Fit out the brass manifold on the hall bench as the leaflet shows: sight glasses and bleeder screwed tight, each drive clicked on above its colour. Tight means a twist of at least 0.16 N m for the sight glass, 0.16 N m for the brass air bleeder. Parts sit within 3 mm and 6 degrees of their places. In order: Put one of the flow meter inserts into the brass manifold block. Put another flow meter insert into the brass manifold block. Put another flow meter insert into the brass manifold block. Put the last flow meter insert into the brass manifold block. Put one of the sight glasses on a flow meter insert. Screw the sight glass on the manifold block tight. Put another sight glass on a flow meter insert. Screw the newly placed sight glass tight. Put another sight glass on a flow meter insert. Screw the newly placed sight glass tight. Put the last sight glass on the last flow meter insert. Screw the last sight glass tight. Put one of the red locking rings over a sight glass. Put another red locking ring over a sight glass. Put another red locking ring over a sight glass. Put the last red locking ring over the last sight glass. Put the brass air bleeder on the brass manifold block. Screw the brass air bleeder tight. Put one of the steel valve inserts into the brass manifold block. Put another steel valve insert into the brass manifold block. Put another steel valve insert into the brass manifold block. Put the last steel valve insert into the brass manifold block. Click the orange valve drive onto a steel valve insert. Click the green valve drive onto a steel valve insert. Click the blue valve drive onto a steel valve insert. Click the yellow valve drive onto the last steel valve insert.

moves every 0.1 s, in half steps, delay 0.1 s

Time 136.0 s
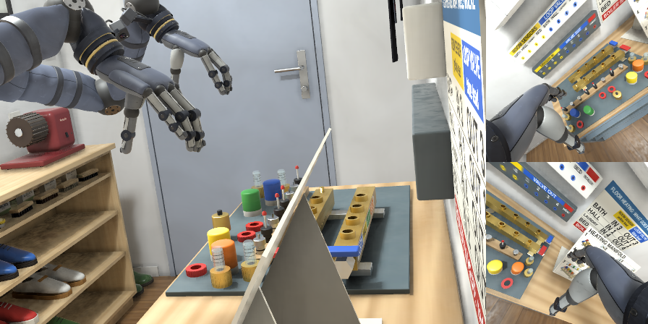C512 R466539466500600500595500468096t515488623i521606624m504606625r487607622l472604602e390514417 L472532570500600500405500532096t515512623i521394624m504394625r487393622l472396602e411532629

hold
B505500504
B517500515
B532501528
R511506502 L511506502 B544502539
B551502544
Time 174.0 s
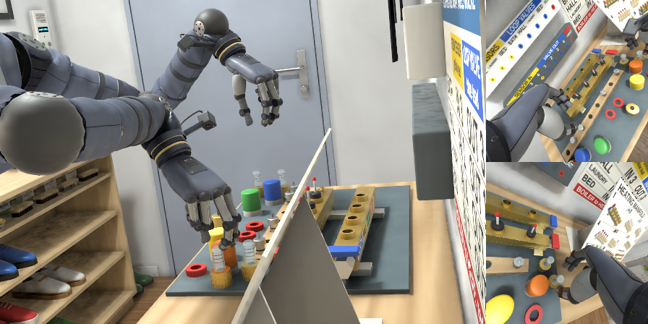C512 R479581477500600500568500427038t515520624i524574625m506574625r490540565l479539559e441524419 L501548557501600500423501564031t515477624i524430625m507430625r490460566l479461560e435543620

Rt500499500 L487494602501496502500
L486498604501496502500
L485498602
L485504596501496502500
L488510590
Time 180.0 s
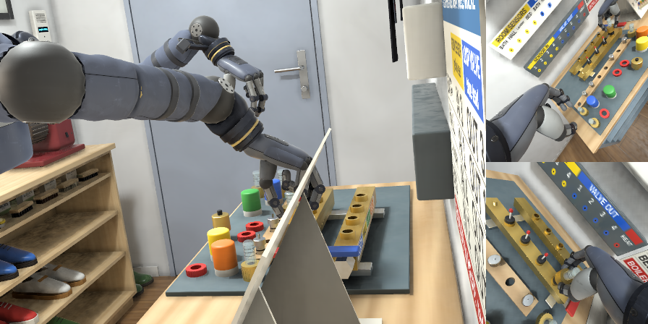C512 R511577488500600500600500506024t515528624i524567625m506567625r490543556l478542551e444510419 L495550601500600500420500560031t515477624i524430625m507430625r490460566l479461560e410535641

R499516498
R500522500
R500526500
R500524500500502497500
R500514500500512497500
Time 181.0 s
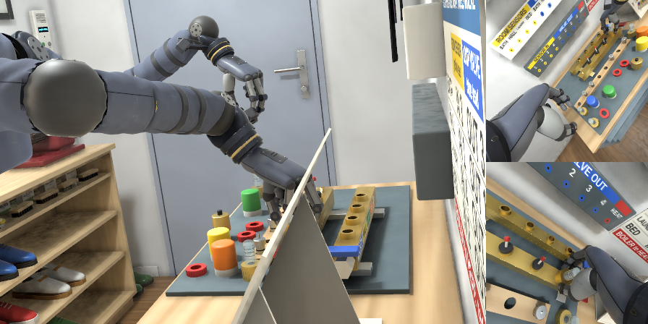C512 R511583488501600501590500456024t514527624i524566625m506567625r490543556l478542551e447516428 L495550601500600500420500560031t515477624i524430625m507430625r490460566l479461560e410535641

R500504497498604501500
R500502497498606501500
R500502497498604501500
R500502497498598501500
R499502498500580500500
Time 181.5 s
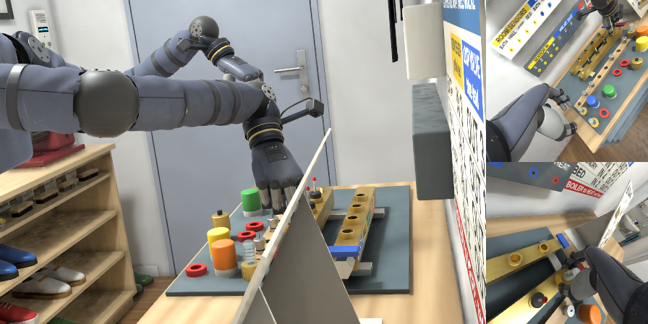C512 R511583488501600500513500401024t514527624i524566625m506567625r490543556l478542551e451521454 L495550601500600500420500560031t515477624i524430625m507430625r490460566l479461560e410535641

R498504497500560500500
R498504497500534500500
L499500498
hold
hold
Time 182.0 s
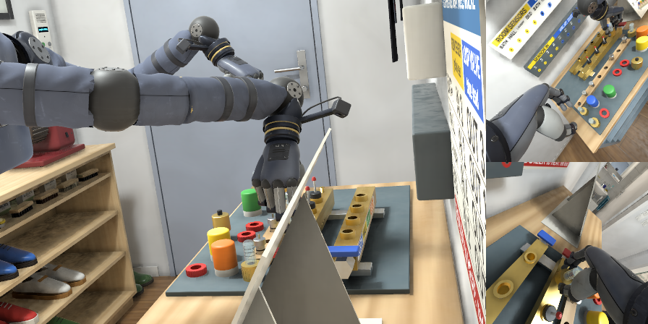C512 R511583488501600500475500403024t514527624i524566625m506567625r490543556l478542551e450522471 L495550601500600500420500560031t515477624i524430625m507430625r490460566l479461560e410535641

hold
R499500498498488501500t502514496i499495499m500494498
R499498498498472501500t501505499i500498500m500498500
R500498497500446500500t499499500i500501500m500501500
R500498497500424500500t499498500i500502500m500502500e504498406
R499498498500408500500t499497500i500503500m500503500
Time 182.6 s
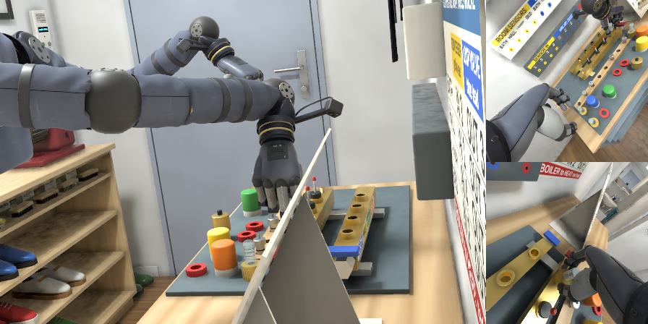C512 R511583488501600500497500400026t515526624i524567625m506567625r490543556l478542551e451522462 L495550601500600500420500560031t515477624i524430625m507430625r490460566l479461560e410535641

R499500498501398502500t498497500i500504500m500504500
R499500498501394502500t499496500i500504500m500504500r500498503l500499501
R497498500500394500500t500497500i500503500r500498506l501498505
R498498501500394500500i500502500r500499505l500499504e475484404
R500498500500392500500m500501500r500500503l501498504
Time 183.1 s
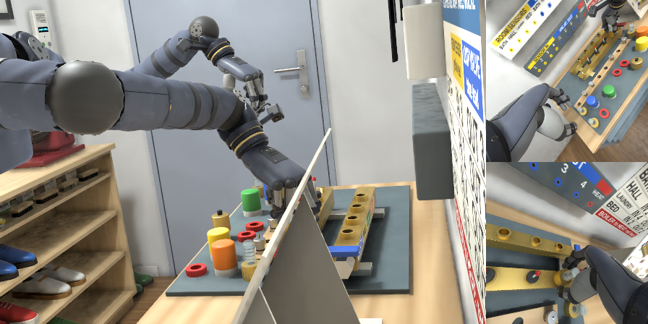C512 R511583487500600500579500439037t514520624i524572625m506573625r490541559l478540553e449517435 L495550601500600500420500560031t515477624i524430625m507430625r490460566l479461560e410535641

R500498500502394499500r500500502l501499504
R500498500503396500500r500500502l501499504
R500498500503408500500t501509500i500492500m500492500r500500504
R503496500502428499500t501503500i500500501m500499500
R503498500502456499500t501508499i500498500m500497500r500500501l500501499
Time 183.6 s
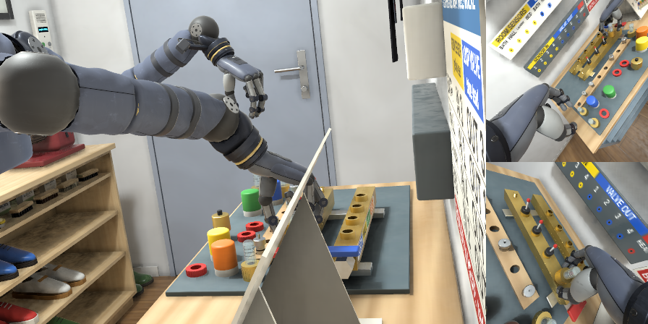C512 R510583487500600499595501531034t515522625i524571625m506572625r490541564l479539559e442513416 L495550600500600500420500560031t515477624i524430625m507430625r490460566l479461560e410535641

R503498500t501510497i499495498m500496498r500500497l500500498
R503498500502512499500t501514496i499492498m500492498l501500497
R503498500502534499500r500500497l501501497
R501498502500556500500t501512497m500496499r500500497l501501497
R501500502500580500500r500500497
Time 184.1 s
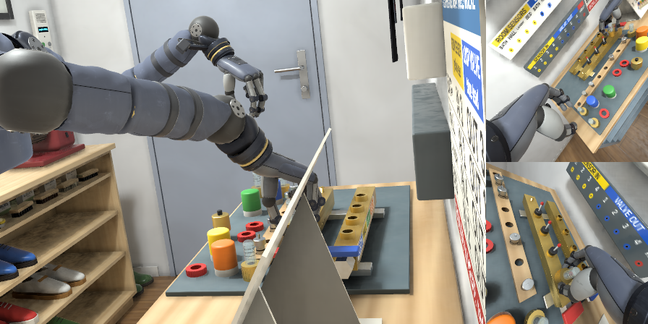C512 R511583487500600500592500538025t515528624i524568625m506567625r490540562l479539556e441512416 L495550601500600500420500560031t515477624i524430625m507430625r490460566l479461560e410535641

R502500499500594500500r500500497l500500498
R502498499500596500500r500501497l500500498
R502500499500598500500
R502500499498598501500r500501498l500501498
R502498499498598501500
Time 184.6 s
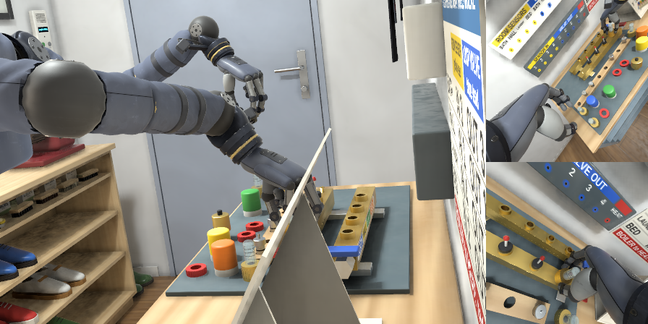C512 R510583488500600501590500456025t514528624i524568625m506567624r490541558l479540553e447517430 L495550601500600500420500560031t515477624i524430625m507430625r490460566l479461560e410535641

R503500498498598501500
R502498496498598501500t503513497r499501499l500501499
R500498497498598501500
R500500497498588501500
R500498497498568501500
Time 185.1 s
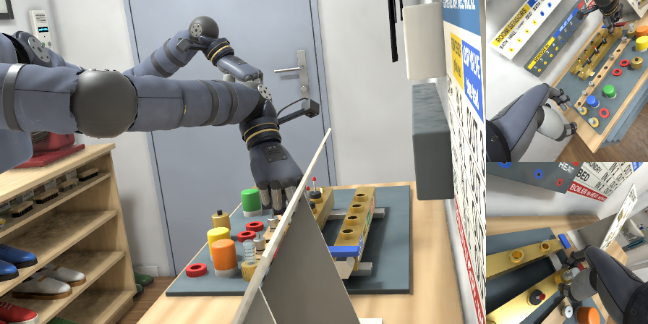C512 R511583488501600501519501402025t514527624i524567625m506567624r490542556l478542551e451521455 L495550601500600500420500560031t515477624i524430625m507430625r490460566l479461560e410535641

R499498496500536500500t502507499i500498500m500498500
R499498496500502500500t500499500i500499500m500499500
R501498494500464500500t500498500i500501500m500501500
R502498496500430500500t500498500i500503500m500503500
R500500497500408500500t500498500i500504500m500505500e500492404
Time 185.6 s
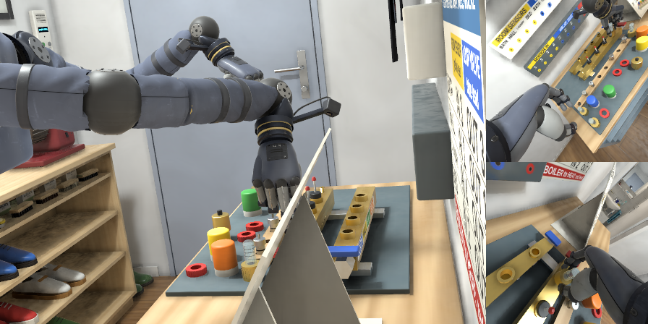C512 R511583487500600500500500400028t514525624i524568625m506567625r490542556l478542551e451522461 L495550601500600500420500560031t515477624i524430625m507430625r490460566l479461560e410535641

R497500500500400500500t499498500
R496500501500398500500
R497500500500398500500t499500499
R500500500500398500500t500499500r500500503l500499503
R498500501501396502500t501498500i500501500m500501500r500499504
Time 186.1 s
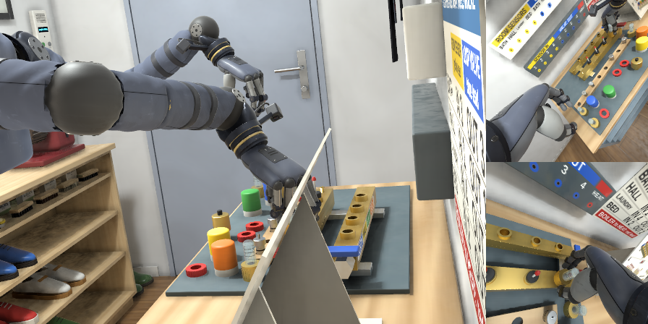C512 R511583487501600500580499440035t514522624i524572625m506572625r490542556l478542551e449517435 L495550601500600500420500560031t515477624i524430625m507430625r490460566l479461560e410535641

R498500501501396502500r501497504l501498506
R499500498500396500500i500501500r500499505
R500498500502406499500t501508500i500493500m500493500r500499506l501499505
R500498500503428500500t501502500i500499500m500499500
R503498500502454499500t501507499i500498500m500498500r500500501l500500501
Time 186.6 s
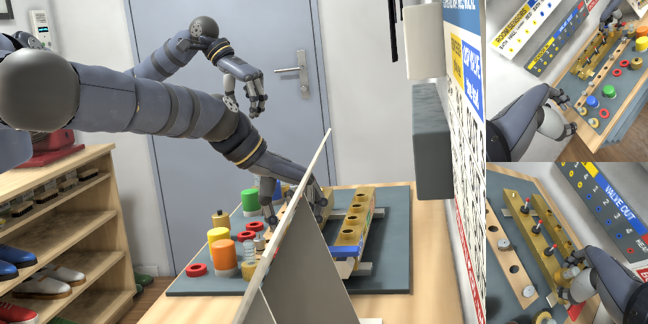C512 R510583487500600499595500531034t515522624i524571625m506571625r490540564l479539558e442512417 L495550601500600500420500560031t515477624i524430625m507430625r490460566l479461560e410535641

R503500500502482499500t501510498i499495499m500496499r500500497l500500497
R501500502503510500500t501513497i499493499m500493498l501500497
R501500502501532502500r500500497
R503500500500554500500t501513497i499494499m500495499r500500497l501501498
R503500500500578500500l500500498
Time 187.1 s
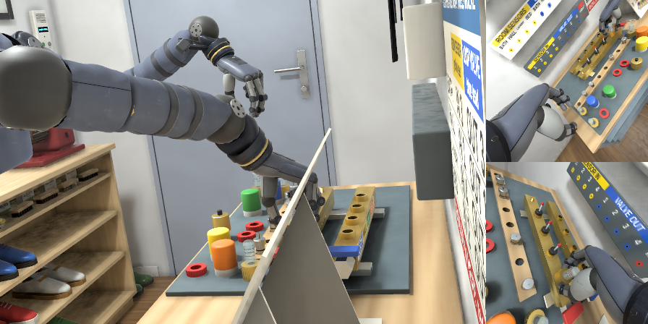C512 R510583487500600500592500539025t515527624i524568625m507568624r490540562l479539556e441511416 L495550601500600500420500560031t515477624i524430625m507430625r490460566l479461560e410535641

R503500500500592500500t502513497r500500497l500500498
R503500500499596498500r500501497l500500498
R502500499499598498500
R502500499500598500500r500501498l500501498
R503500498498598501500
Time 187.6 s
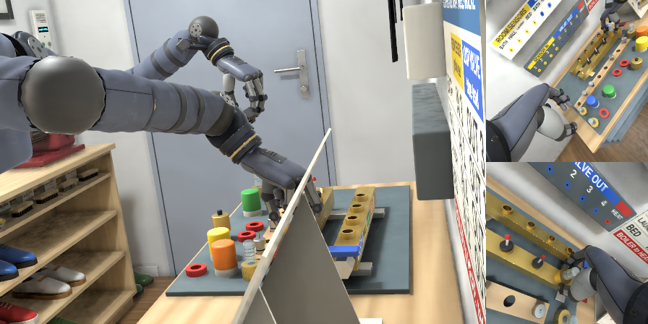C512 R510583488501600501591500458025t514527624i523567625m507567625r490540558l479540553e447516429 L495550601500600500420500560031t515477624i524430625m507430625r490460566l479461560e410535641

R503500498498598501500
R503500498498598501500t503514497r499501499l500501499
R503500498498600501500
R502500496498590501500
R502500496500570500500t504515496r500502499
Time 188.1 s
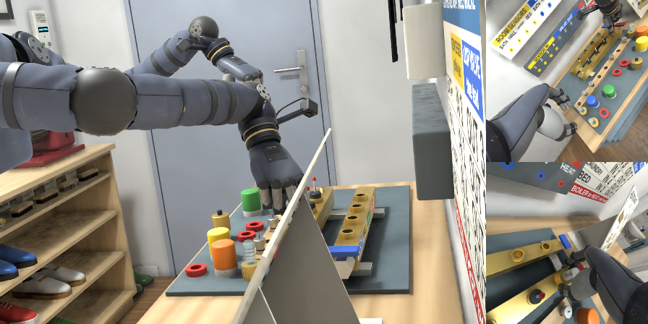C512 R511583488501600501520500402025t514526624i523567625m507567625r490541556l478541551e451521455 L495550601500600500420500560031t515477624i524430625m507430625r490460566l479461560e410535641

R502500496500546500500
hold
R501500494500506500500
hold
Rt505514496m499496498
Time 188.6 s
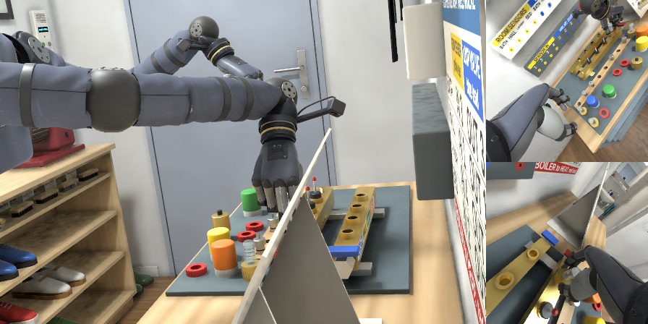C512 R511583488501600500484501401025t514527624i523567625m507567625r490543556l478541551e450521467 L495550601500600500420500560031t515477624i524430625m507430625r490460566l479461560e410535641

R501500494498494501500t503508498i500497499m500498499
R499500496498484501500t500501500i500499500m501500500
R501500494500464500500t499499500i500501500m501502500
R502500496500432500500t499498500i500503500m500503500e502500420
R500500497500410500500t499497500i500504500m500504500
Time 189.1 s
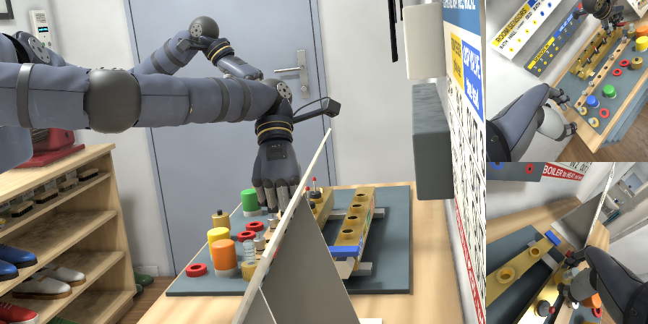C512 R511583488501600500498500400028t515525624i523568625m507568625r490543556l478541551e451521462 L495550601500600500420500560031t515477624i524430625m507430625r490460566l479461560e410535641

R499500498500402500500t499496500i500505500m500504500r500499502l500499501
R497500500500398500500t500496500r500498504l500499503
R497500500501398502500r500497505
R500500500501398502500m500501501r500499506l501499505
R500500500500398500500t501500500
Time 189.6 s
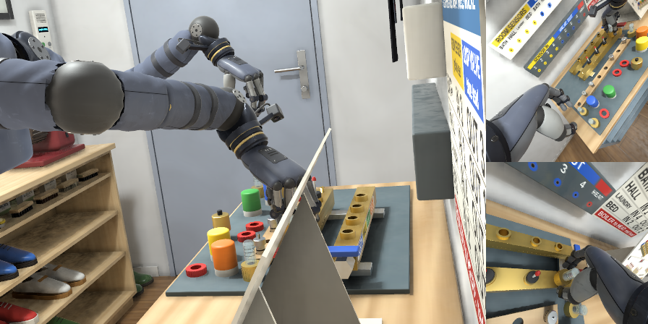C512 R511583487500600500579500439038t514520624i523573625m507573625r490541559l478540554e449517435 L495550601500600500420500560031t515477624i524430625m507430625r490460566l479461560e410535641

R500500500500398500500r500500504l500500503
R500498500501398502500l500500502
R499498498503406500500t500507500i500494500m499493500r500500502l500499502
R502498499503426500500t500504500i500496500m499497499
R503498500502452499500t500506499m500497499r500500499l501500500
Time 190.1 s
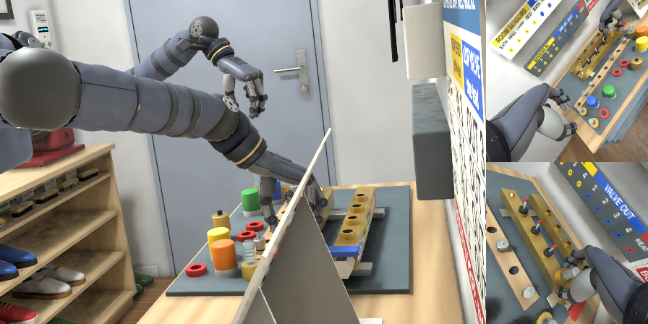C512 R510583487500600499596500529035t515521624i523572625m507572626r490540565l478539559e442512417 L495550601500600500420500560031t515477624i524430625m507430625r490460566l479461560e410535641

Rt501508498i500496499m500496498r500500497l501501498
R501500502503506500500t501513497i499493498m500493498
R500500500501530502500t500510498i499495499m500495499r500500497l501500497
R502500499500552500500m500495499r500500497l500500498
R503500500500576500500t501510498i500495499l500500498
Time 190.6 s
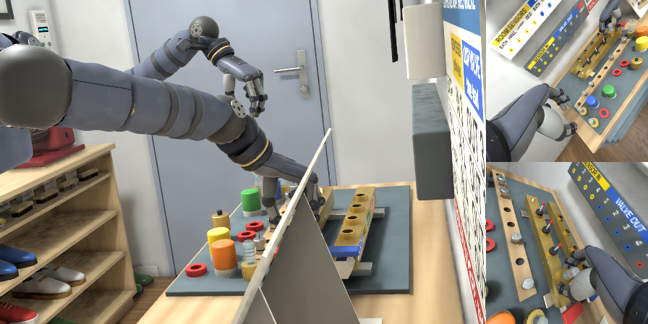C512 R510583487500600500592500540025t515527624i523568625m506568625r490540563l479540557e442511416 L495550601500600500420500560031t515477624i524430625m507430625r490460566l479461560e410535641

R503500500500592500500t501512497i500494499m500493498r500500497l500500498
R503500500500596500500l500501498
R502500499500596500500t502513497r500501497l500501498
R502500499500598500500i499496499l500501498
R502500499498598501500
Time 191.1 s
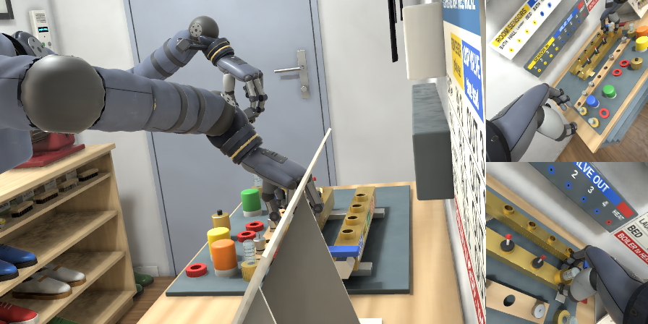C512 R511583488500600501591500460025t515527624i524567625m507567625r490541559l478540553e447515429 L495550601500600500420500560031t515477624i524430625m507430625r490460566l479461560e410535641

R502500499498598501500r500501498l500501498
R500500497498598501500
R500500497498598501500
R500500497498590501500t503514496m499495498r499501500
R499500498500570500500
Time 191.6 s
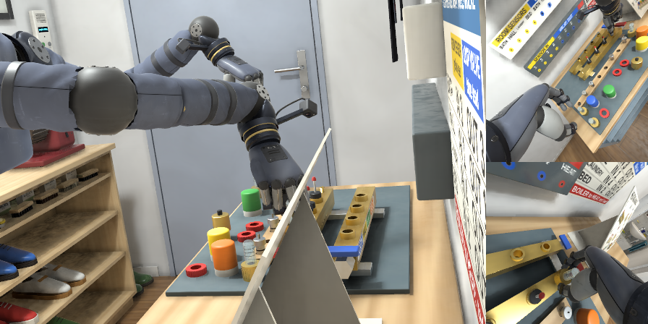C512 R511583488501600500522500402025t514526624i524566625m507567625r490542556l478542551e451520454 L495550601500600500420500560031t515477624i524430625m507430625r490460566l479461560e410535641

R498500497500542500500t502509498i500498499m500497499r500501500
R499500496500508500500t500501500i500499500m501499500r501500500
R499500496500472500500t499499500i500501500m501501500
R500500497500436500500t499498500i500502500m500503500r500499500e503500428
R500500497500410500500t499497500i500504500m500504500
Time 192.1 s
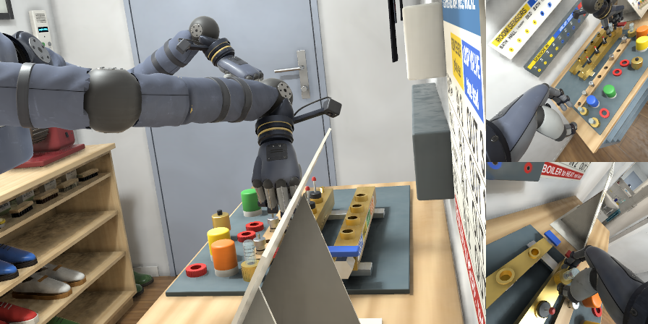C512 R511583487501600500497500400028t516524624i524567625m507567625r491542556l478542551e451521462 L495550601500600500420500560031t515477624i524430625m507430625r490460566l479461560e410535641

R499500498500400500500t499497500i500504500m500504500
R497500500500396500500
R498500501501396502500l500500501
R498500501501396502500i500501500m500501500r500498502l500500503
R498500501500396500500m500501500r500499506l500499503
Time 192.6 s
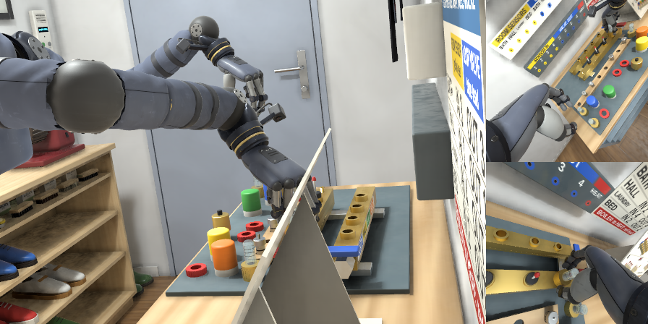C512 R511583487500600500577500437036t515521624i524572625m507572625r490542556l478542551e449516436 L495550601500600500420500560031t515477624i524430625m507430625r490460566l479461560e410535641

R498500501500398500500i500501500r500500505l501498505
R498498501501400502500m499501500r500500503l500499503
R497500500503406500500t500505500i500496501m499496501r500500505l501499505
R500500500502422499500t500508500i500492501m500492501
R503498500502444499500t500505499i499499500m500498500
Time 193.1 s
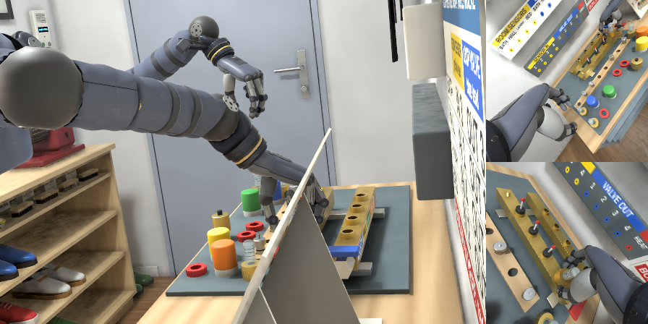C512 R510583487500600499597501526035t515522624i524572625m506572625r491540563l478540557e442512417 L495550601500600500420500560031t515477624i524430625m507430625r490460566l479461560e410535641

Rt501509498i499497498m500497498r500500498l500500498
R498498501503502500500t501513497i499495498m500496498
R498498501502526499500m500496498r500500497
R498498501500546500500t501512497i500493499m500494498r500500497l501501498
R500498503500570500500t502512497l501501498
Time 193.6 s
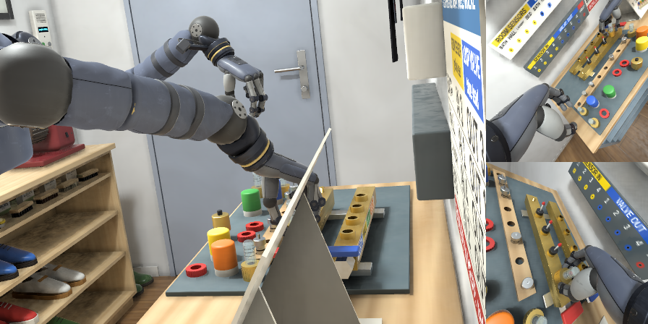C512 R511583487500600500591500541025t514528624i524569625m506568625r491540563l479539557e441511416 L495550601500600500420500560031t515477624i524430625m507430625r490460566l479461560e410535641

R501498502500588500500i499492498r499500497l501501498
R501498502500596500500t503512497r499500497l500500498
R501498502500598500500l500500498
R501498502499598498500t504513497i499494499r500501497l500500498
R503500500497598500500
